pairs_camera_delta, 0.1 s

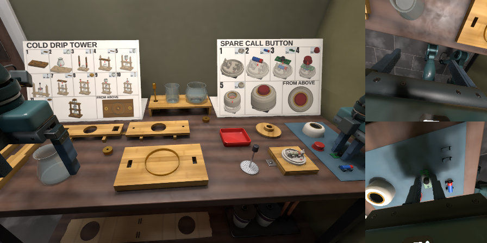R 462 89 489, 0 83 56, 4 56 -83, 24. L -254 81 296, 0 83 56, 100 -3 4, 110. Base. Camera 364, 0 -83 -56

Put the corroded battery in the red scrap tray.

R: position x=+0 y=-5 z=-3 | L: position x=+0 y=+0 z=+0 | base forward=+0 left=+0 turn_left=+0.0
